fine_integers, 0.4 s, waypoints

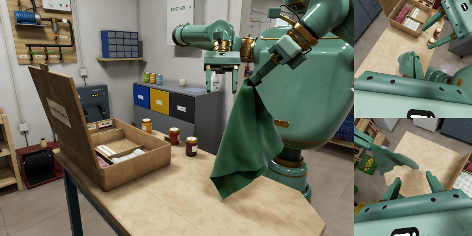R 473 -68 320, 45 40 -80, 66 -75 0, 66. L 490 50 364, 16 -65 -74, -97 -24 0, 2. Base. Camera 1045 343 438, -65 -70 -30, -73 68 1
47313,-6756,31979,-26055,-9843,-8614,6577,49001,5012,36417,20371,-15892,7816,179,0,0,0

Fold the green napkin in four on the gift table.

46509,-9891,31530,-24543,-10813,-9563,6577,48782,4729,37008,20728,-16709,7689,32,0,1,0
